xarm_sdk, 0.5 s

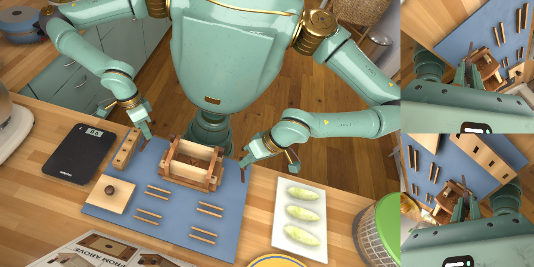R 368 -161 128, 12 35 -93, -65 -68 -34, 13. L 367 163 128, 11 -35 -93, 66 -68 33, 13. Base. Camera 755 74 758, -58 -9 -81, -28 96 9
right.set_servo_cartesian([368.3, -161.4, 127.6, -160.1, 8.7, -40.9])
right.set_gripper_position(99)
left.set_servo_cartesian([367.5, 163.5, 128.1, 160.4, 8.8, 41.2])
left.set_gripper_position(99)
base.move(0.0, 0.0, 0.0)

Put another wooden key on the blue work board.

right.set_servo_cartesian([350.9, -168.3, 105.5, -163.4, -8.1, -28.8])
right.set_gripper_position(0)
left.set_servo_cartesian([350.3, 169.7, 106.1, 163.6, -8.2, 28.6])
left.set_gripper_position(2)
base.move(0.2, -0.2, 0.0)
